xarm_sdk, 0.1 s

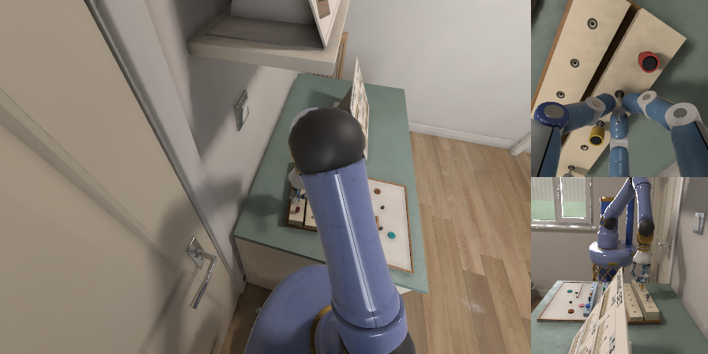R 459 176 91, -2 -2 -100, -9 100 -2, 8, tips 0 -13 146, 11 5 146, -9 5 146. Base. Camera 11 172 782, 57 17 -80, 28 -96 0
arm.set_servo_cartesian([458.8, 175.8, 90.9, -178.8, -1.4, -174.7])
arm.set_gripper_position(47)
arm.move_thumb(0.0, -13.0, 146.0)
arm.move_index(11.0, 5.4, 146.2)
arm.move_middle(-9.4, 5.0, 146.0)
base.move(0.0, 0.0, 0.0)

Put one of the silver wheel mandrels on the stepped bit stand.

arm.set_servo_cartesian([458.8, 175.9, 86.3, -178.8, -1.4, -174.8])
arm.set_gripper_position(0)
arm.move_thumb(0.0, -8.2, 143.9)
arm.move_index(5.7, 0.9, 143.2)
arm.move_middle(-4.2, 1.4, 143.0)
